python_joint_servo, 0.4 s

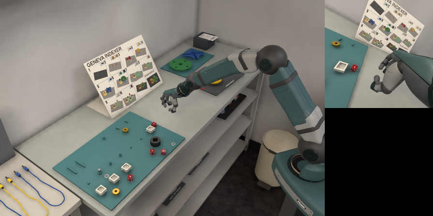R joints 58 33 96 11 18, 421 -530 80, 19 5 -98, 30 -95 1, 12, tips 17 27 106, 17 66 107, 6 43 74. Torso joints 592. Base. Camera 795 569 960, -24 -76 -60, -95 31 -1
arm.servo_j([1.012, 0.583, 1.682, 0.195, 0.320])
arm.gripper.move(0.012)
arm.move_thumb(0.017, 0.027, 0.106)
arm.move_index(0.017, 0.066, 0.107)
arm.move_middle(0.006, 0.043, 0.074)
torso.move(0.592)
base.move(0.000, 0.000, 0.000)

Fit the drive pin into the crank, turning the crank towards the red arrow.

arm.servo_j([0.853, 0.624, 1.642, 0.188, 0.382])
arm.gripper.move(0.013)
arm.move_index(0.017, 0.066, 0.108)
base.move(0.000, 0.000, 0.001)
